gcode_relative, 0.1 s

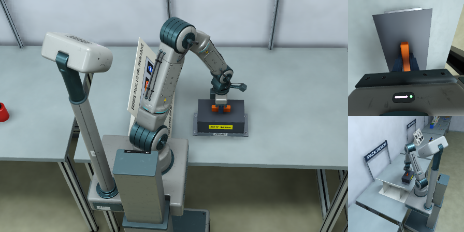R 358 -252 117, 0 -1 -100, -100 -3 0, 18. Base. Camera -894 -258 1660, 61 10 -79, 10 -99 -5

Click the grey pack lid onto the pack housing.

G91 G1 X0.0 Y0.0 Z0.0 A0.0 B0.0 C0.0 S49.6
